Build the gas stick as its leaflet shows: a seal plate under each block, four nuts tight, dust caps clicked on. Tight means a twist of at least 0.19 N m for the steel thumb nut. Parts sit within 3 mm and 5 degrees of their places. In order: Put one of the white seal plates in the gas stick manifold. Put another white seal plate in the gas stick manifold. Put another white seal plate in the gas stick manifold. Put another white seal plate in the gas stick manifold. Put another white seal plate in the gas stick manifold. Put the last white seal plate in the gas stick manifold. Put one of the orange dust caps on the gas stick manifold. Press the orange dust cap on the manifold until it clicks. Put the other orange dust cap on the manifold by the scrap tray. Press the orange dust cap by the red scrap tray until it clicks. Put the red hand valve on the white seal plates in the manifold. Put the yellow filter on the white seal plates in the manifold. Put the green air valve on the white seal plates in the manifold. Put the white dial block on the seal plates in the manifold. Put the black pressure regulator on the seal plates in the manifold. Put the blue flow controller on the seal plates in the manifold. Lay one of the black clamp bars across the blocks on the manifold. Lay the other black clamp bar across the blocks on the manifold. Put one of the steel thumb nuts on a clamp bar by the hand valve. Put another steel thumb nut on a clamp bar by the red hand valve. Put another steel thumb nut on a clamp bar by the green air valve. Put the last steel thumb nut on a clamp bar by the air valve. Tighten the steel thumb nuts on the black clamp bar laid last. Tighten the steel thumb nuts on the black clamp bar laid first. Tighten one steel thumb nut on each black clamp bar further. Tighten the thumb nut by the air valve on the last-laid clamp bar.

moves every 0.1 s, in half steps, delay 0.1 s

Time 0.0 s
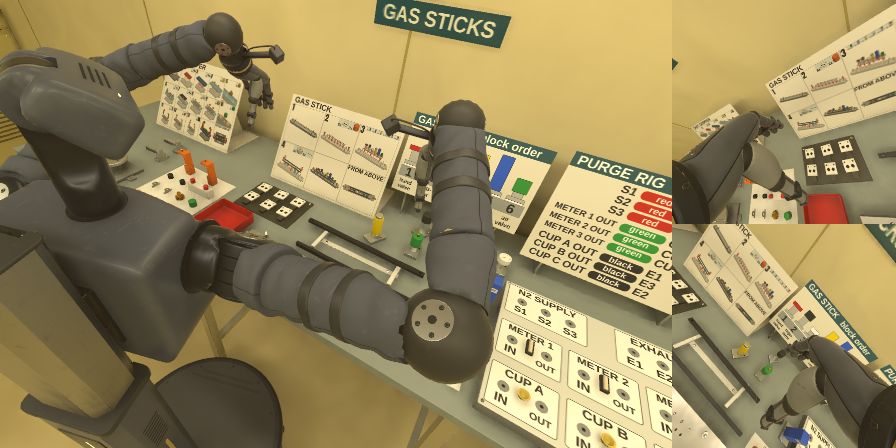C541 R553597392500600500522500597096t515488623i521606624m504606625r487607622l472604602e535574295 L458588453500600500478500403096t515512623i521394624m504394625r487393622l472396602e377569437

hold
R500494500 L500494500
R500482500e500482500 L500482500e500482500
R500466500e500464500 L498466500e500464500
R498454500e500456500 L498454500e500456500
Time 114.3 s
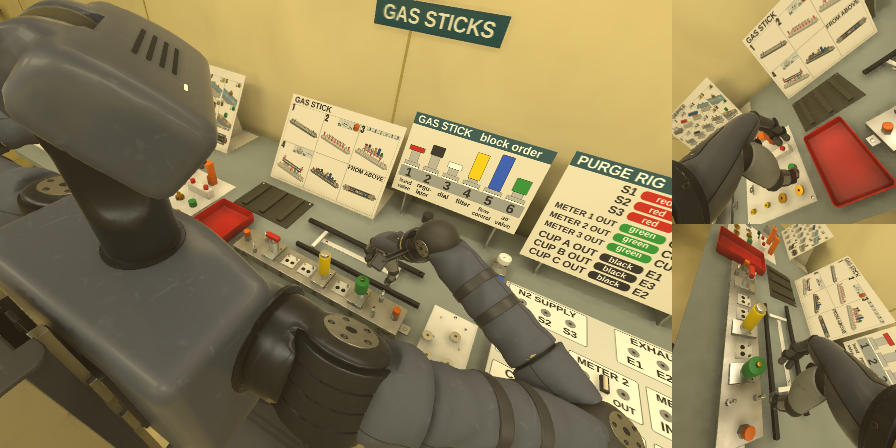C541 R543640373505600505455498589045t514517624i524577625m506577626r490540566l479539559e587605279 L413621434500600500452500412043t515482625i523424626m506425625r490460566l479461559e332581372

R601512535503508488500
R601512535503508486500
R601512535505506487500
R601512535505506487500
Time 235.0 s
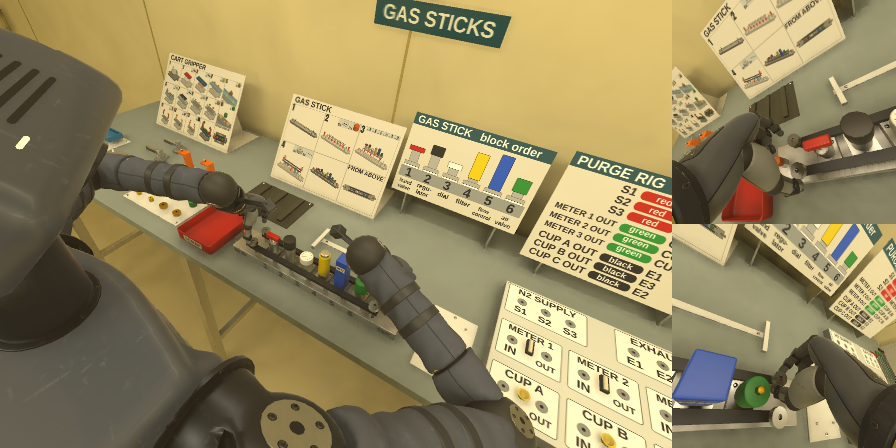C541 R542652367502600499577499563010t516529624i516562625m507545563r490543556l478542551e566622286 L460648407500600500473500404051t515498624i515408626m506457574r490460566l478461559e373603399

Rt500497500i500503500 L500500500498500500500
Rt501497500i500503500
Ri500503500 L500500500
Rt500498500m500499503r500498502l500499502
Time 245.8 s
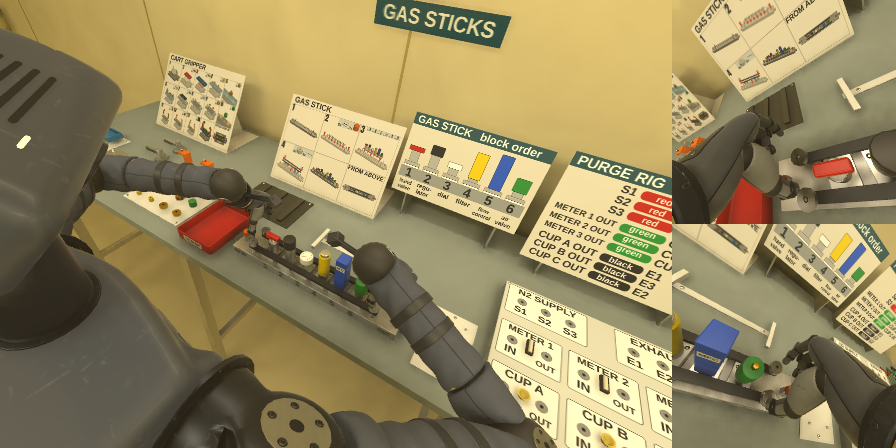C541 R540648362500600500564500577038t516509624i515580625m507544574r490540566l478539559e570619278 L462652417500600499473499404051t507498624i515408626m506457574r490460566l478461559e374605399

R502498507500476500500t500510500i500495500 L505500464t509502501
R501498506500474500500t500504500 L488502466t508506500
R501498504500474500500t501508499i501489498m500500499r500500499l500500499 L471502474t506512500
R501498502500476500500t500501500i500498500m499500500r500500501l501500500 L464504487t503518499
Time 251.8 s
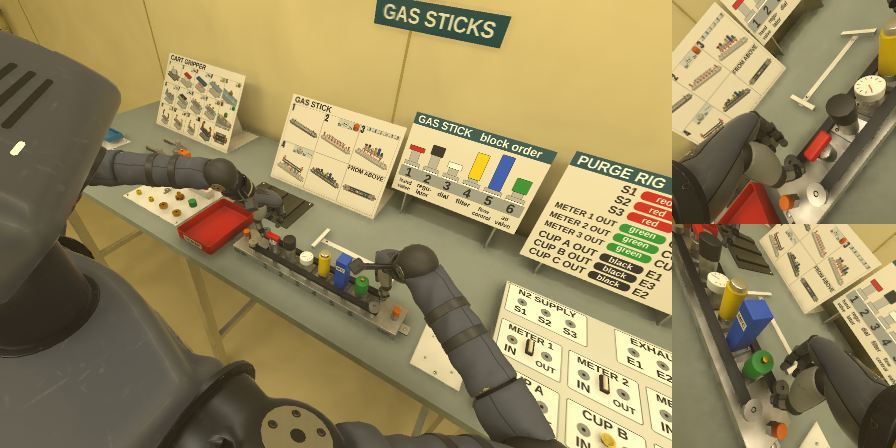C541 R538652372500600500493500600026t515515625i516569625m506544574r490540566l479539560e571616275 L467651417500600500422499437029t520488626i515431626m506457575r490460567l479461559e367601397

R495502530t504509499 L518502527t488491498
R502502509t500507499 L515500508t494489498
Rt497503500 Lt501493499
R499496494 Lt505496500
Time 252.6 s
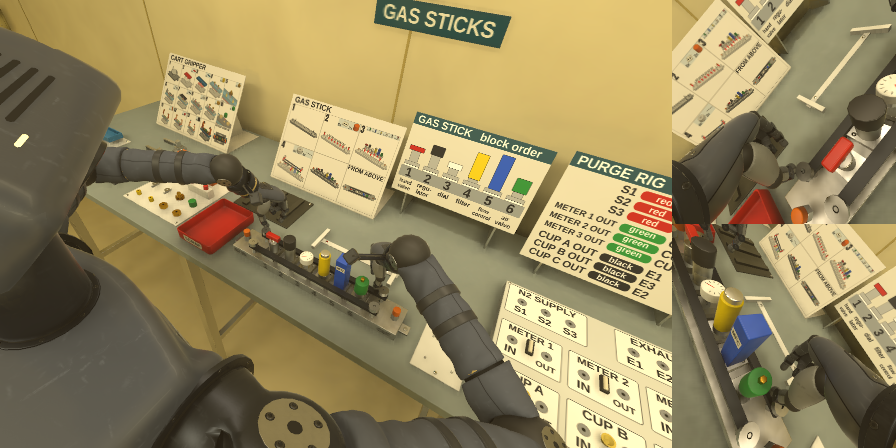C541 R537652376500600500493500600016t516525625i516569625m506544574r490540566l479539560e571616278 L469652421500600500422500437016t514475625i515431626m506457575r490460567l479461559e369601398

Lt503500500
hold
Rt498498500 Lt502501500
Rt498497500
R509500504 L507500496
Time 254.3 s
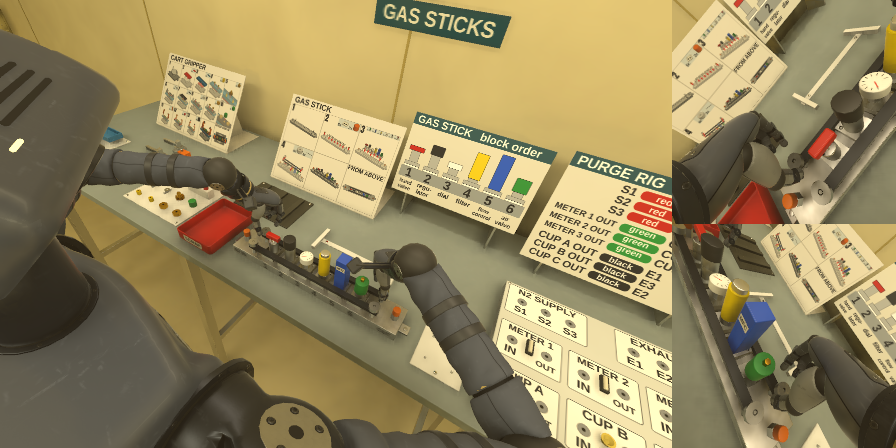C541 R537652372500600500493500600027t514515625i516569625m506544574r490540566l479539560e571616277 L467652418500600500422500437028t516487626i515431626m506457575r490460567l479461559e368601397

R521500532t502511499 L538500505t497488498
R533500516t499510499 L532500485t501488498
R538500497t497506499 L520498470t505490499e515498506
R530500478t496502500e511486474 L503500464t507494500
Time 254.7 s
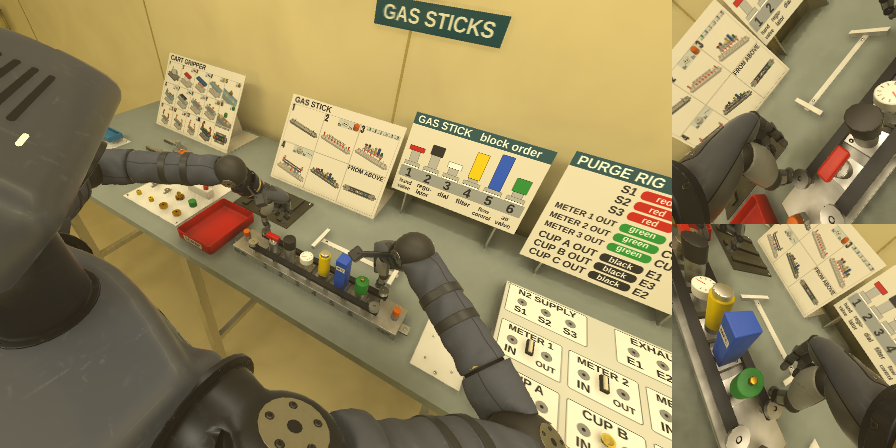C541 R541652378500600500493500600014t518527624i516569625m506544574r490540566l479539560e571616278 L473652419500600500422500437015t508474623i515431626m506457575r490460567l479461559e373602399

R514498468 L483500467t507499501
R496500466t497495501 L470502480t506504501
R478502470t499492501 L464502497t503509502
R467502482t502489502 L466502512t500515503
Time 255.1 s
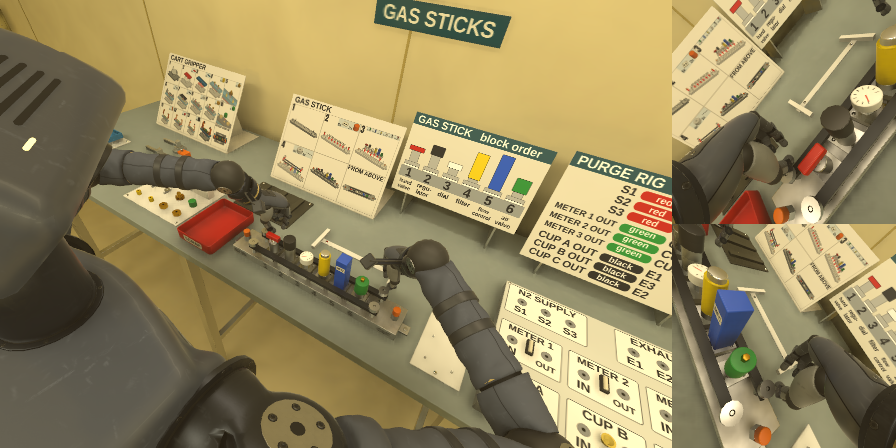C541 R544652372500600501493499600008t511534622i516569625m506544574r490540566l479539560e573614272 L470652413500600500422500437003t520462621i515431626m506457575r490460567l479461559e369601398

R457500498t506489502 L473502528t494518504
R458500519t510493502 L483502537t490521504
R469498536t512500501 L496504540t485522504
R490498541t510507500 L506506532t481521503
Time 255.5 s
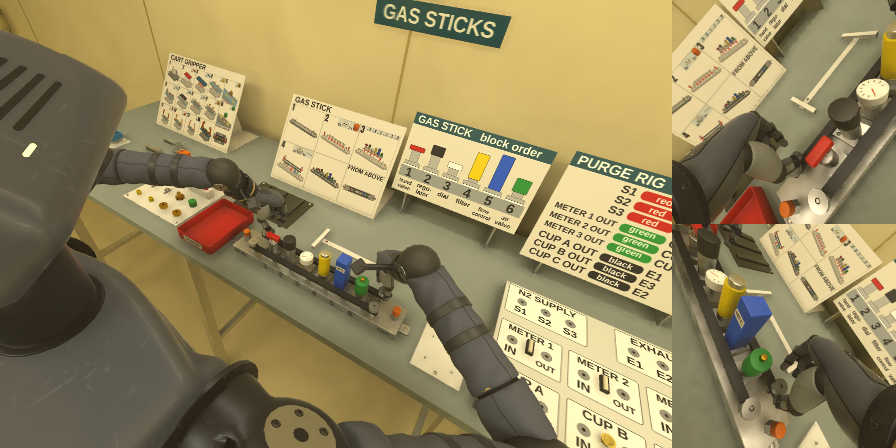C541 R539652371500600500493500600029t512513625i516569625m506544574r490540566l479539560e571616276 L470651417501600499422500437010t532469622i515431626m506457575r490460567l479461559e369601398

R513500538t505512499 L514506518t475518502
R528500521t499513499 L513508499t473514501
R535500500t496511499 L506508483t475512499
R529500480t494505500 L493506469t481512499
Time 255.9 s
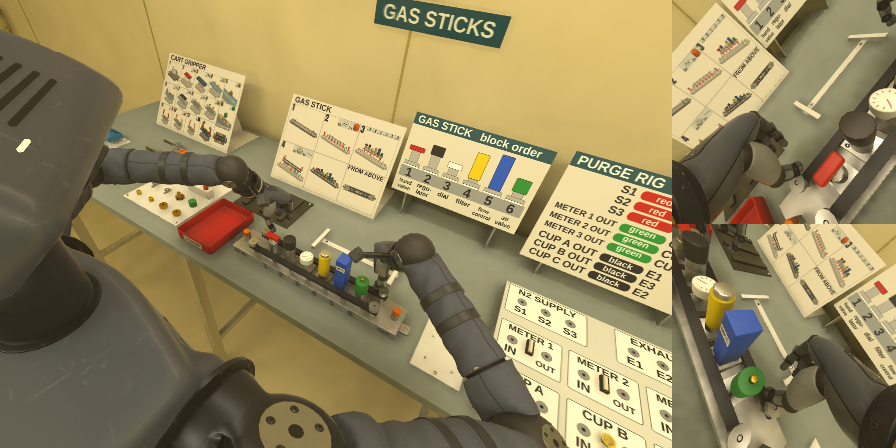C541 R540652377500600500493500600018t524523624i516569625m506544574r490540566l479539560e571616279 L473651419501600499423500436018t519477625i515431626m506457575r490460567l479461559e373602399

R516500467t492501500 L477506470t486512499
R497500462t492496501 L464504481t491516500
R479500466t493490502 L454504495t494522501
R471500476t498487502 L456504502t494528502
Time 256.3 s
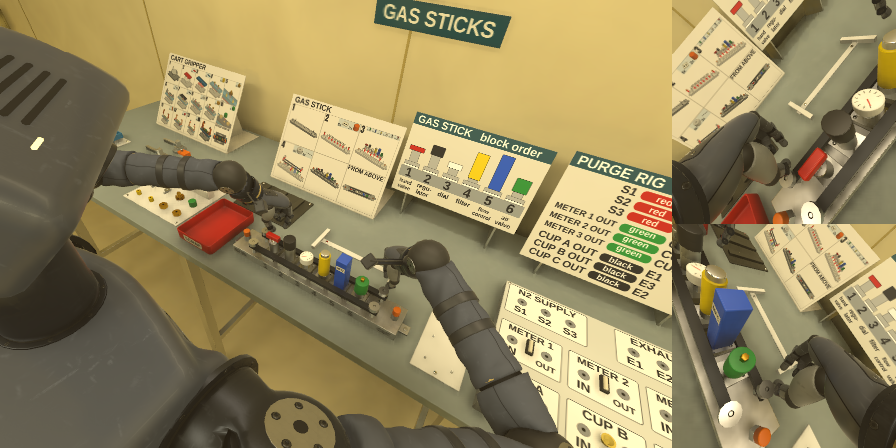C541 R545652372500600500493500600006t513536622i516569625m506544574r490540566l479539560e572614272 L472651414501600500422501437003t510462621i515431626m506457575r490460567l479461559e369602398

Rt502486502 L465504502t493534503
Rt506490502 Lt491539504
R485496501t507494501 L473502500t490544504
Rt507498501 L474502498t489547503
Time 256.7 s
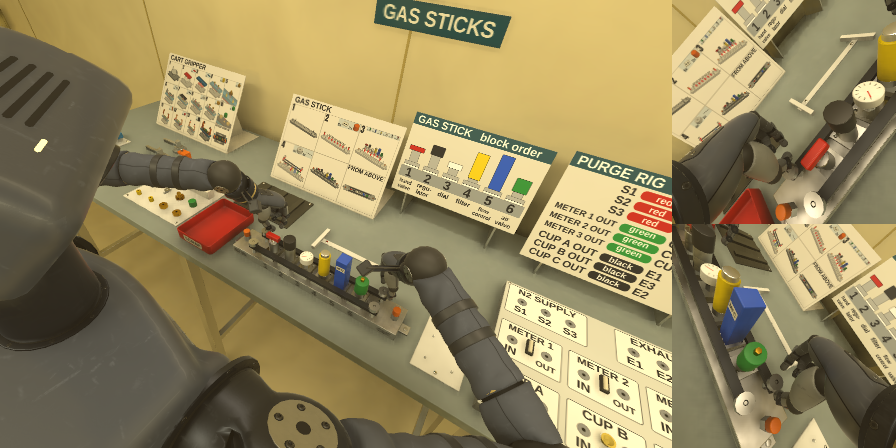C541 R543653370500600500493500600020t510521624i516569625m506544574r490540566l479539560e572615271 L470652415501600500422501438000t516458620i515431626m506457575r490460567l479461559e368602398

Rt505501500 Lt488548502
Rt504504500 Lt488548502
R492492498t503506499 L479500495
R496488499500500500500t503507499 L492490498500500502500t487548502e507492504
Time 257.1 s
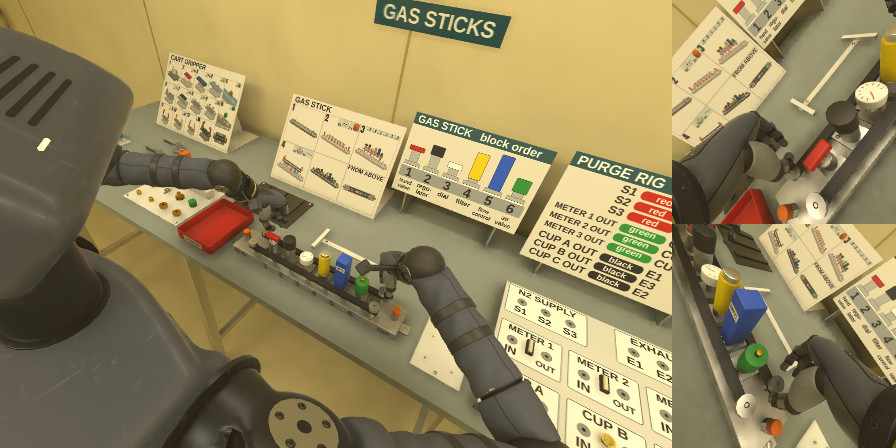C541 R542653370500600500493500600024t515517625i516569625m506544574r490540566l479539560e572615272 L470651415501600500422501437001t518461621i515431626m506457575r490460567l479461559e368602398

R500478500t503508499 L497480497t488548501e507486506
R499468498t502509499 L491468494500502500500
R495470495502484499500t500508499i500498500 L480478491498484501500t492535498i500501500
R494486492500452500500t499509498i500493499m500500498r500500498l500500498 L481488495500452502500t505485501
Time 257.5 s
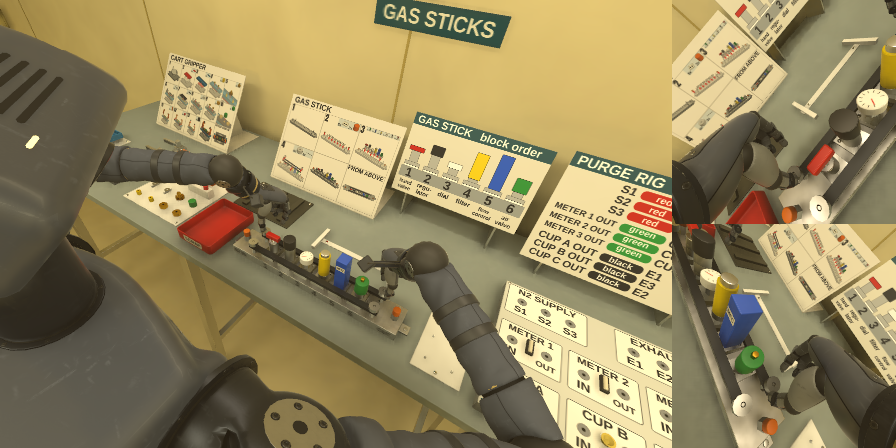C541 R542650370499600500492500600021t517521625i516569625m506544574r490540566l479539560e573613272 L470648415501600500422501438040t507499625i515431626m506457575r490460567l479461559e369600398

R500500490498432500500t499507498i501491498m500500497r500500497 L483500492500432502500t508471502
R503502486500426500500t498500501i499501501m500500501r500499500l500500501 L486500488500426502500t508472501
R499508487502442500500t500508499i501493499m500500501r499500500l501500500 L486512490500442502500e539510509
R497526495500472500500t499496501i499505501m500500502r500500502l500500501 L489536495500472502500t502494499
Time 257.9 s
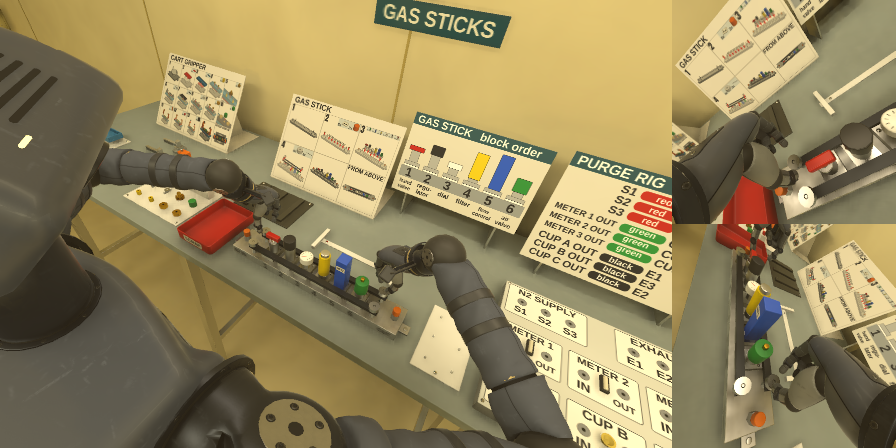C541 R542648368500600500445500584011t516528624i516564625m506544573r490540565l479539559e573612272 L466646413501600500461500408019t514478625i515432626m506457575r490460567l479461559e375602400

R496532499t501509498i501491498m500500499r500501500l500500499 L494540501t501495500i500506500
R498520501t502521492i503480492m500500497r500501498l500500498 L498522501t500495500
R500518500498500501500t502525491i503478491r500500497 L500506502500500500500t500495500i500506500
Ri503481492m500500497r500500497l501501497 Lt500498499i500503499
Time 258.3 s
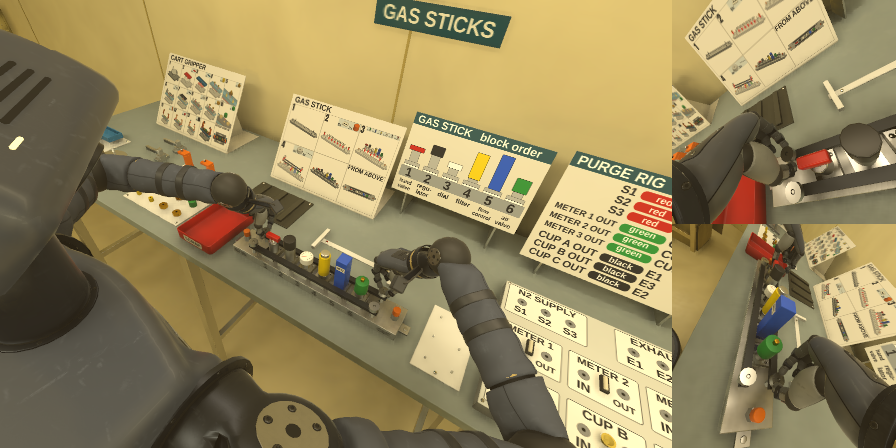C541 R541650367500600501440499580003t516533623i516558623m506544572r490541565l478539558e573613273 L465652412500600499467500405011t515472625i515435626m506457575r490460567l479461559e376604400

Rt503522491i502481491m500500497r500500497 Lt501489497i502513496m500500498r500500498l500500499
Rt506522491i499481491m500500497r500500497l501501498 Lt502480493i503521492m500500497r500500497l500500497
R504520501498522500500t506523490i504480490m500500497r500500497l500500498 L503502503500520500500t503475491i505527489m500500497
R504520499498558500500t506525490i504479490m500500497l500500498 L504502501500558502500t502474490i505527488m500500497r500500497l501500497
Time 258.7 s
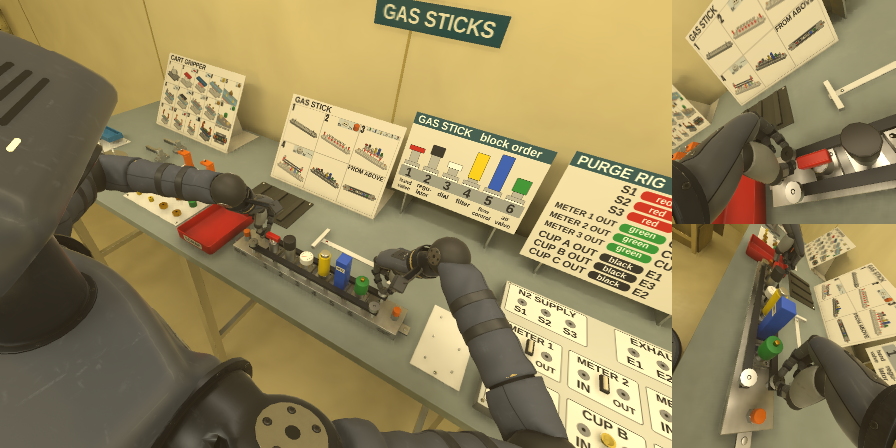C541 R541650367500600501440499580000t512535622i516556623m506544569r490541561l479540555e573613273 L464652412500600500467500405008t515470624i515437626m506457573r490460565l479461558e376604400

R502520499498584500500t505523491i502481491m500500497r500501497l500500498 L502500500500584500500m500500497r500500497l501499498
R500520498498594500500t505520492i501483492m500500497l500501498e493522488 L502502500500594500500i505526489m500500497l501499498e444472484
R500520498498592501500t505515495i501488495m500501498 L502502500500592500500t502476491i505526489m500500497r500500497l500500498e461464491
R502520499498586501500t505513496i502490496m500501498r500501498l500501499 L502502500498584500500t502477492i504525490m500500497l500500498
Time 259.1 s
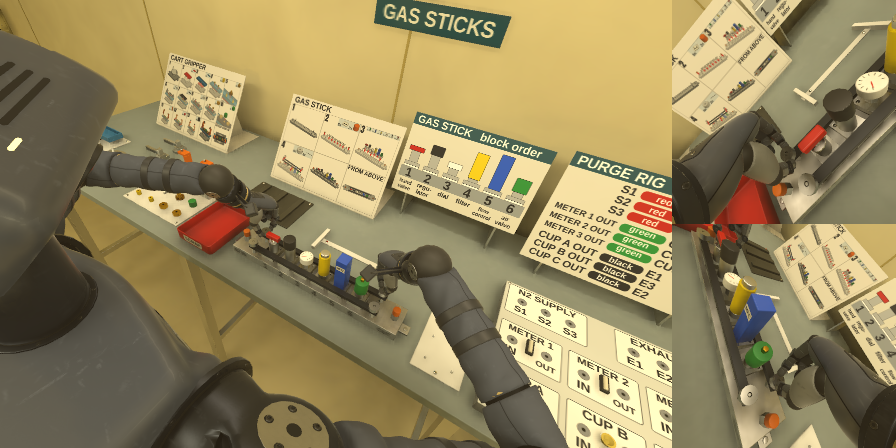C541 R541650368500600501498499600000t512535622i516556623m506544564r490541558l478541552e572615270 L465652412499600500418499443007t515469624i515438625m506456569r490460561l479460555e364598396

R502520499498580500500t505510497i502492497l500501499 L500502502498578500500t502479493i504523491m500500497r500499497l500500498
R500522498498580500500i501492497 L500502500498576500500t503480493i500522491m500500497r500499497l500499498
R499522498498580501500t504511497i500491497r499501499 L502502499498578500500t509484495m500500497
R499522498498570501500t505515495i501487495 L501502504498568500500t510484495i500518493r500499498l500499499
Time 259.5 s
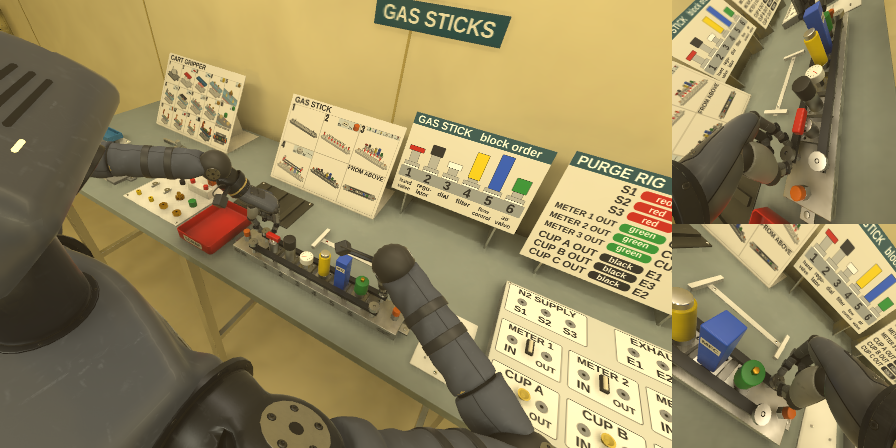C541 R541650367500600501555499584001t512535622i517557623m506545563r490542556l478542551e568622280 L465652412499600500400499499007t511469624i515437625m506456565r490459558l479460552e365597397

R498522500498542500500t505518493i502483493 L501502504498540500500t506483495m500499498l500499499
Ri503484493 Li503519493r500499499
Lt501481493i504521492r499499499
Rt506517494 Lt501478492i504524490r499498499
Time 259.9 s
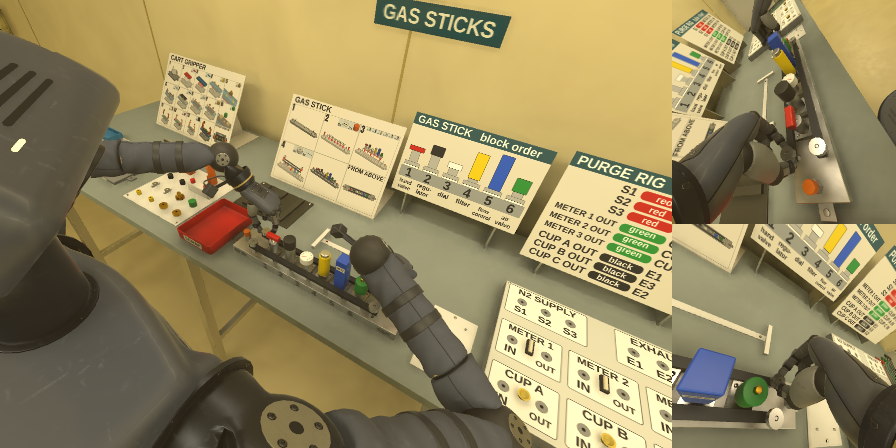C541 R541650368501600501574498567001t512535622i516557623m506545563r490543556l478542551e565624285 L465652412500600500403500524008t517469624i515437625m506455563r490458556l478458551e367598398

Rt505516494i502485494 Lt501486496i503516495r500499500
Rt504509497i501493497m500500502r500499502l501499502 Lt500497499i500504499r501500500
Rt504497501i500504501m500499504r500499503l501497504 L502500500500500500500t500501500i500499500r501501500
Rt503491502i499510502m500499510r500499506l501498507 Lt500503500i500498500r500501500
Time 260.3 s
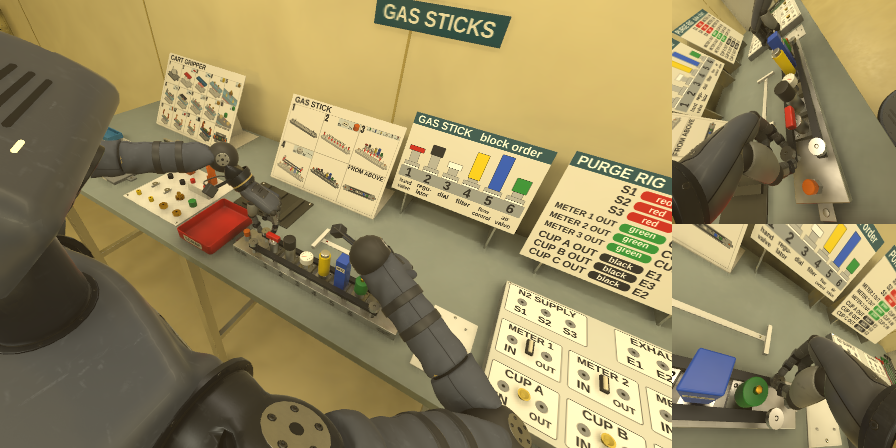C541 R541650367501600501574498567001t512535622i516557623m506544565r490542558l479541553e565624285 L465652412500600500403500524010t517471624i515436626m506455563r491458556l478458551e367598398

Rt504489502i499512502r500499505 Lt501503500i500497500
Rt504487503i498513503l500500504 L501502502t501503500i500497500
R500520500t505486503i498515503m500500502r500500502
Rt505484504i498516504m500500502r500500502l500500501 Lt499501500m500501505r500501504l500502504
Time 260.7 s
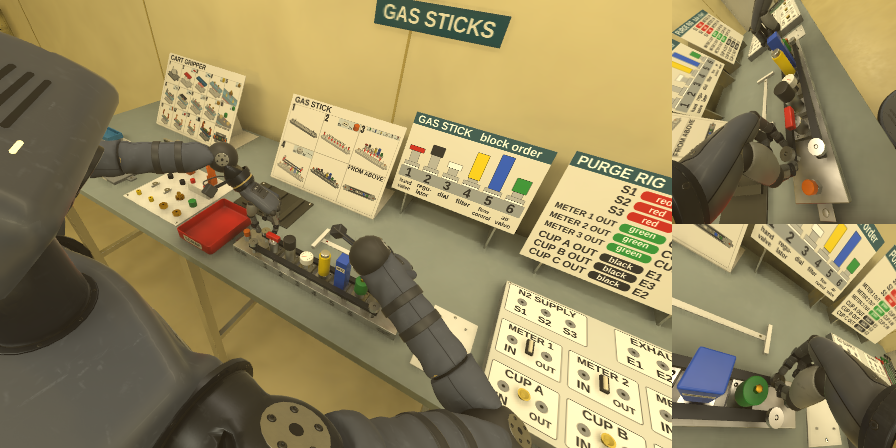C541 R541650367501600501574499567005t513534622i516564625m506544573r490541563l478539559e565624285 L465652412500600500403500524015t518474624i515432626m506455563r490458556l478458551e367598398

R498520500498490501500t505483504r500500502 L501496502t498501500m500502507l500501503
R498520500498458501500t505482504i500498500r500500502 L501478502r500501507l501502506
R497522497498424501500t505481504i500494499e527472432 L501466502500490500500t498502500i500499499m500502504
R497522495500402502500t505481503r500499501 L504478501500460500500m500500502r500500504l500500503
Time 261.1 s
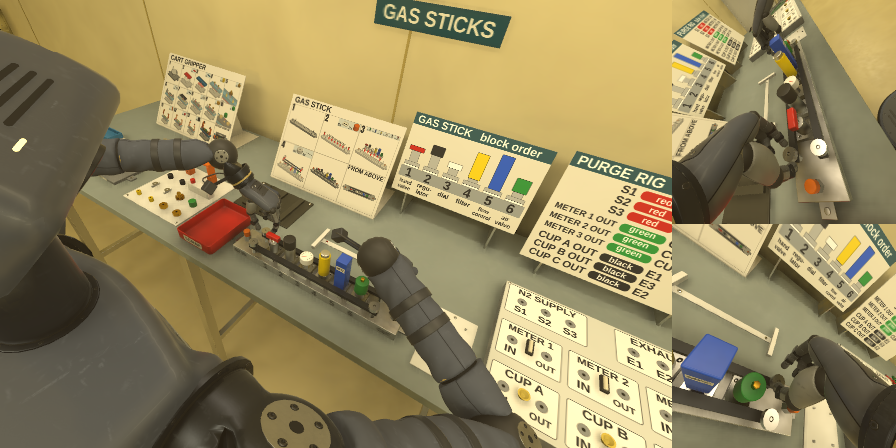C541 R541650368500600500550500586011t516531623i515571626m506543575r490541565l478539559e569621278 L464648413500600500402500521015t516475624i515431626m506458570r490460563l479461557e366596398

R498522493500396502500t504480503i500497499 L504494501500432500500i500499500m500500502l500500502
R499522494500400500500t502479503e519462455 L502500500500426500500m500500502r500500502l500500502
R501522494500408500500t501478503 L501500502500430500500m500500502
R504502501504440501500t497501500 L504500501500428500500m500499502
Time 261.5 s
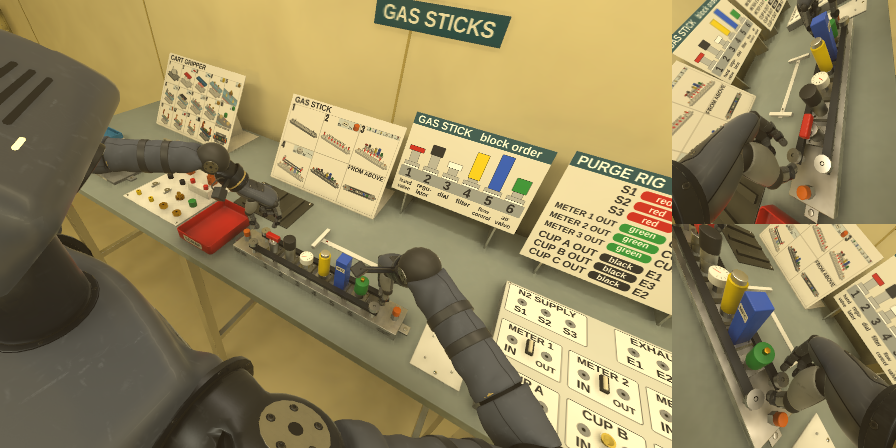C541 R541653367501600499486502599026t519514626i515568625m506543575r490540566l478539559e573614270 L465648413500600500403500476017t515476624i515430626m507458572r490460565l479461559e363594396

R500498500503476503500t496512499 L502502500500424500500e517500508
Rt497513498 L500512500500446500500
Rt499509498 L501524502500478500500m500499501
Rt500504499 L504524517
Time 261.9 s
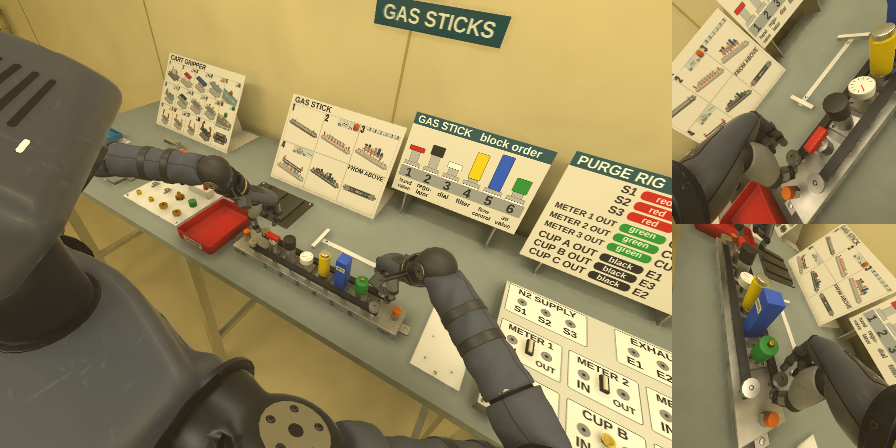C541 R541653367500600500468500595016t515524624i515568625m506543575r490540566l478539559e573612269 L465650413500600500422500437017t515476624i515430626m507457574r490460566l479461559e365596397

L506514534
L513504538t500498500
L525500531t500494500
L534500514t501492500
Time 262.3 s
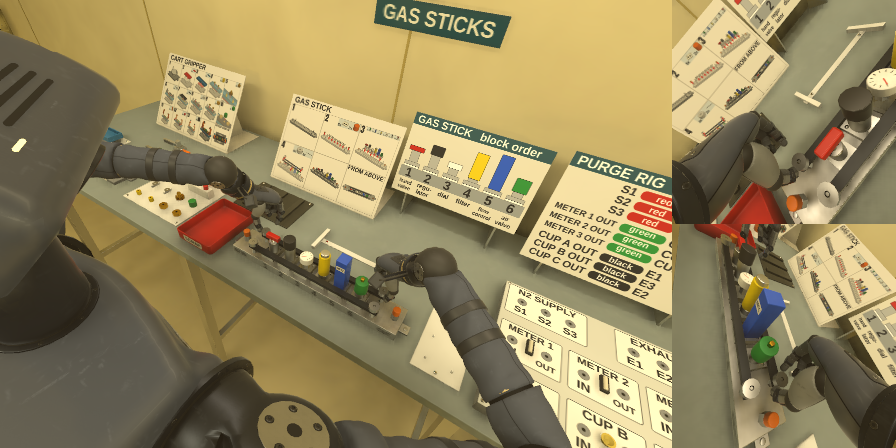C541 R541652367500600500468500595015t516526624i515568625m506543575r490540566l478539559e573612269 L468652420499600500422499437022t513481625i515430626m507457574r490460566l479461559e368597399

L536500494
L528498478t504494500
Rt499500500 L514500466t504498500
L495500468t502500500
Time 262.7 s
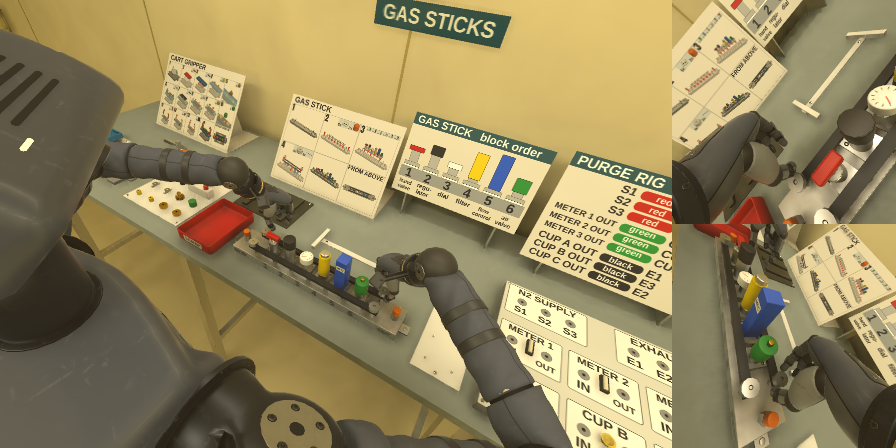C541 R541653367499600500468500595015t515526624i515568625m506543575r490540566l478539559e573612269 L474652417500600500422500437013t515471624i515430626m507457574r490460566l479461559e373598400

L478500474t501502500
L467500490t499504500
L464502504t497509501
L468502521t493511501
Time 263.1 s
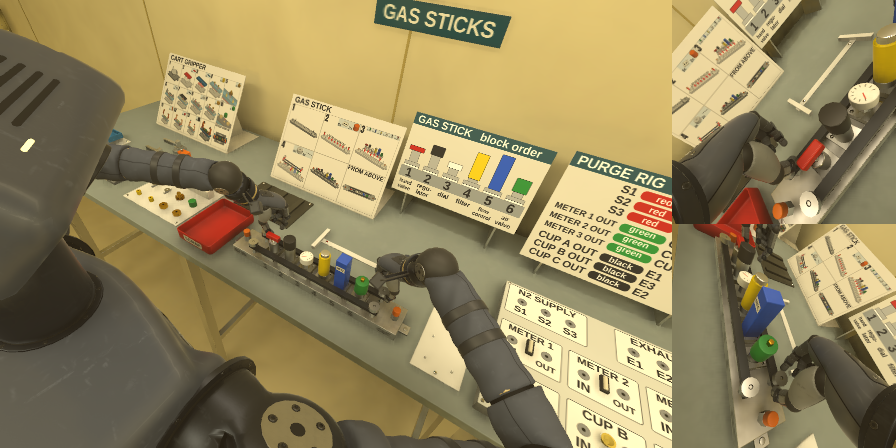C541 R541653367499600500468499595015t515525624i515568625m506543575r490540566l478539559e573612269 L469652413500600500422500437009t523467623i515430626m507457574r490460566l479461559e368598399

L479502536t490513502
L493504544t487512502
R497502505 L510504544t483503500e513492507
L529502526t485491498
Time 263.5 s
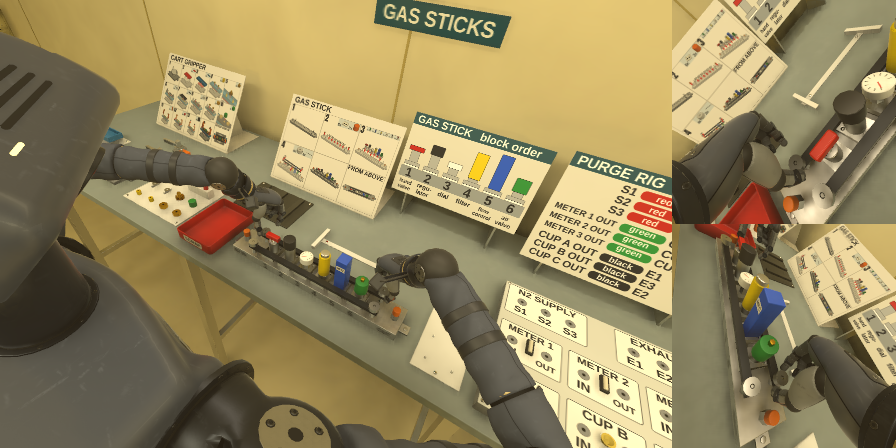C541 R541652367500600501468499595015t515525624i515568625m506543575r490540566l478539559e573612269 L467652419500600499423499437031t514489625i515430626m507457574r490460566l479461559e368597399

R504502501 L537500501t492488498
L530498478t497491499
Rt500502500 L514498466t503493500
Rt500501500 L502500474t507496500
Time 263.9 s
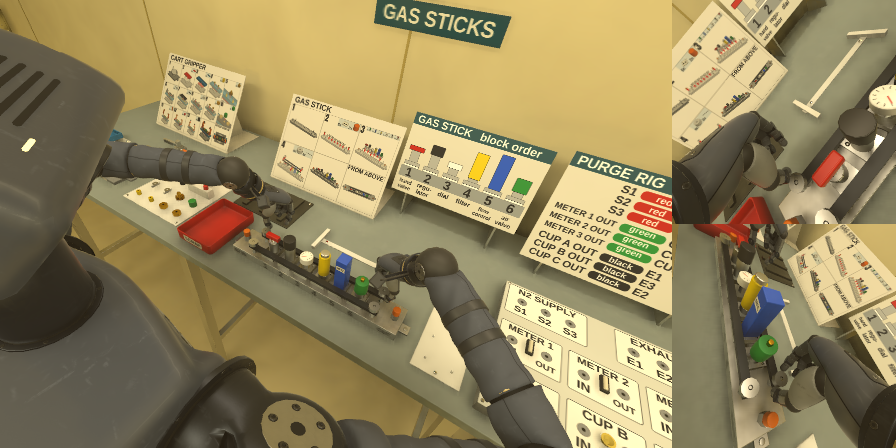C541 R541653367499600500468499595016t515525624i515568625m506543575r490540566l478539559e573612269 L473652417500600500422500437014t504472623i515430626m507457574r490460566l479461559e373597400

L499502487t509501501
Lt508504502
Lt507506502
Lt505506502
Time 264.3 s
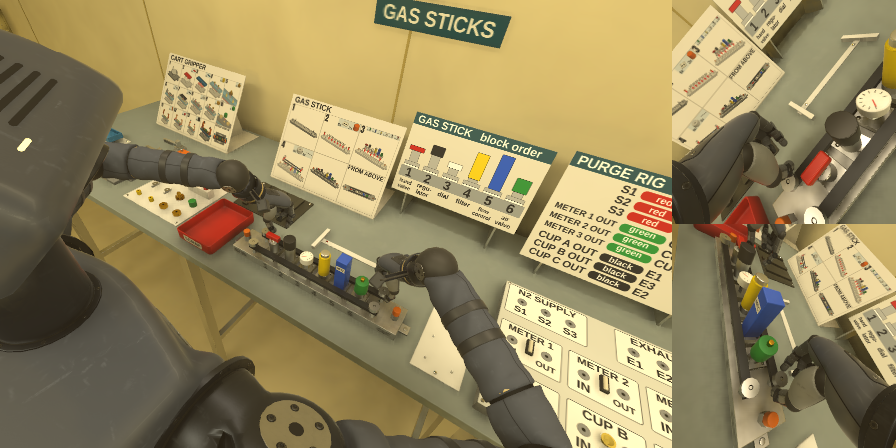C541 R541653367499600500468499595015t515525624i515568625m506543575r490540566l478539559e573612269 L474652415500600500422500437013t514472624i515430626m507457574r490460566l479461559e374598400

L498500500t504506501
R498500500
R499500498 L496498499t500504500
hold
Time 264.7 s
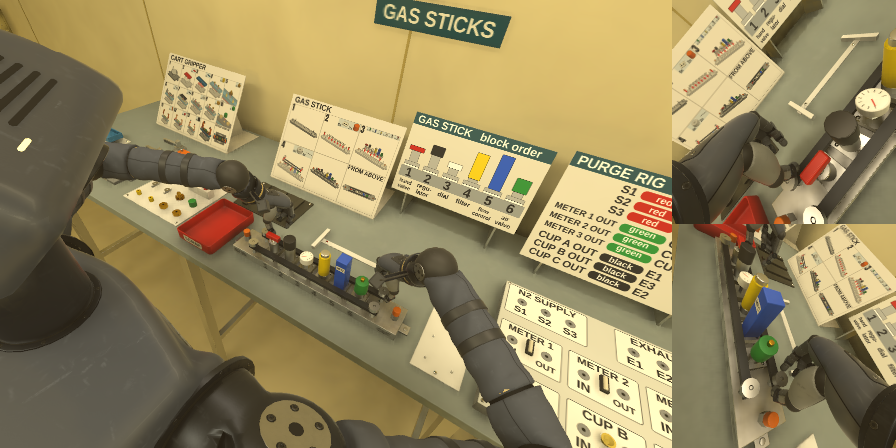C541 R541653367499600500468500595015t515525624i515568625m506543575r490540566l478539559e573612269 L473652415500600500422500437017t519475624i515430626m507457574r490460566l479461559e373598400

R498498500 L498500500t497503500
hold
Lt496504501
R500500500 L493500496t496504501
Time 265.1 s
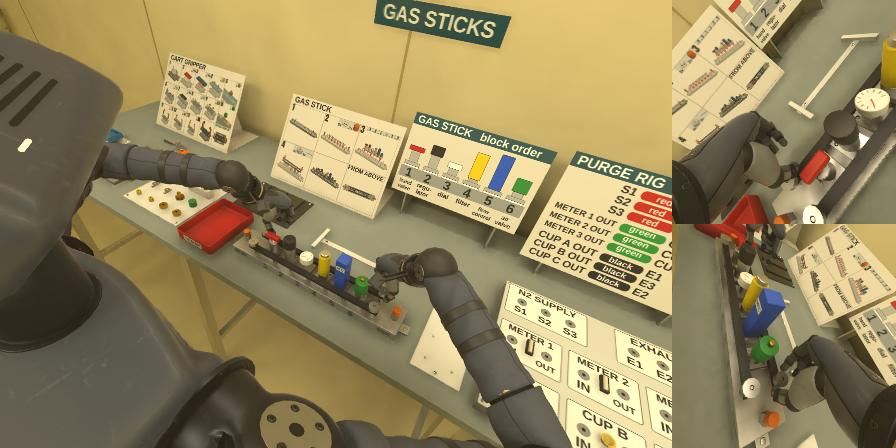C541 R541653367499600500468499595015t515525624i515568625m506543575r490540566l478539559e573612269 L473652415500600500422500437017t518475624i515430626m507457574r490460566l479461559e373598400

L482500487t495504501
L471500485t495505500
L464500497t494507500
L464502514t493507500
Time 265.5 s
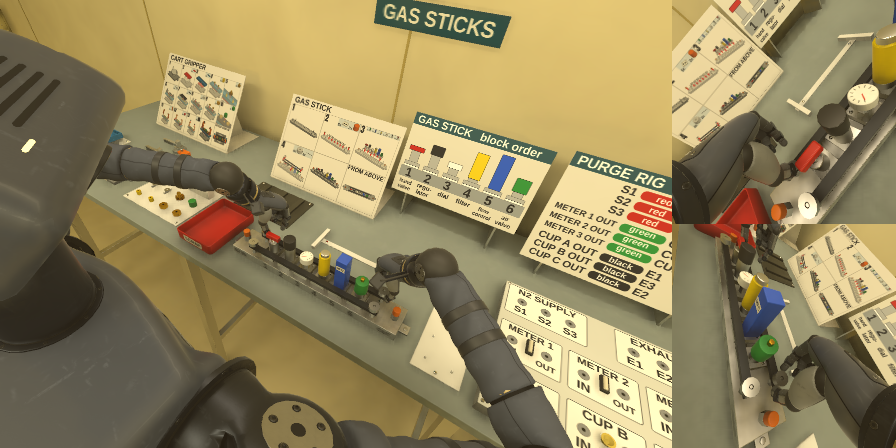C541 R541653367499600500468499595015t515525624i515568625m506543575r490540566l478539559e573612269 L470652412500600500422500437016t519474624i515430626m507457574r490460566l479461559e370598399

L476502531t491505500
L493502537t492499500
L513500532t497497500
L529500517t502496500
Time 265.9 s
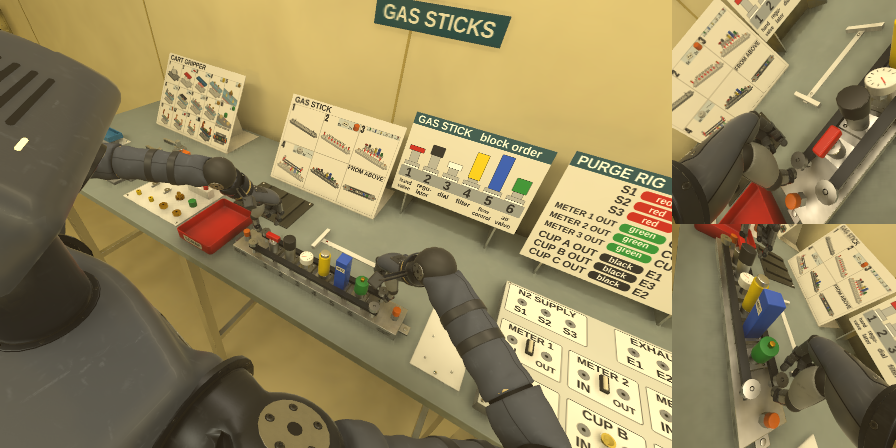C541 R541653367500600500468500595015t515525624i515568625m506543575r490540566l478539559e573612269 L466652419500600500423500437022t510481625i515430626m507457574r490460566l479461559e366597398

L535498500t504496500
L528498486t505497500
L519500472t507497500
L512498466t508499500e507496504
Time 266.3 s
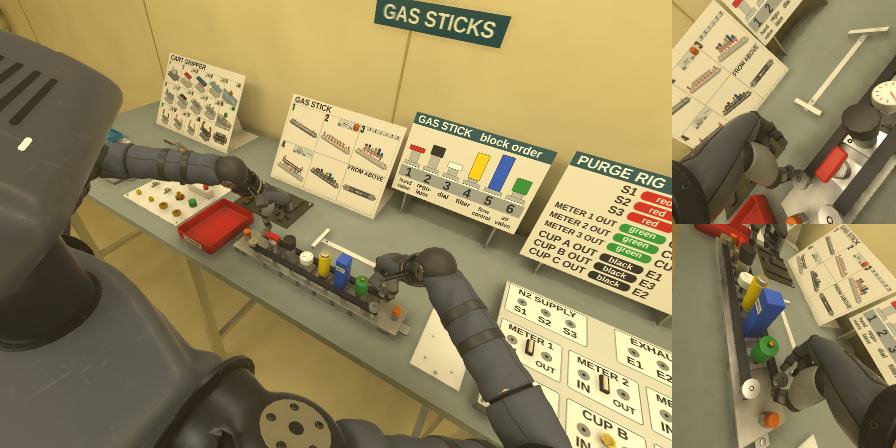C541 R541653367500600500468500595015t515525624i515568625m506543575r490540566l478539559e573612269 L472652419499600500422500437016t509474624i515430626m507457574r490460566l479461559e372598400

L511492472t509503501
L507486487t505503501i500502500
L502480499t500501500
L494482501500488500500t498500500
